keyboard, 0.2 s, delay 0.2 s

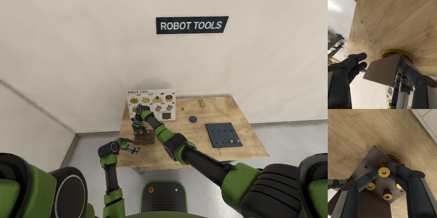R -187 816 400, 1 100 0, 66 0 75, 16, tips 0 -15 145, 12 19 146, -12 17 146. L -208 800 284, 61 77 17, -58 29 76, 69, tips 0 44 145, 12 -42 146, -12 -42 147. Base. Head 0 52. Camera 887, 0 79 62, 100 0 0

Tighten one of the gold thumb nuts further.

R> w1 e17 x15 thumb 0 1 -1 index 0 -1 -1 middle 0 -1 -1 L> x1
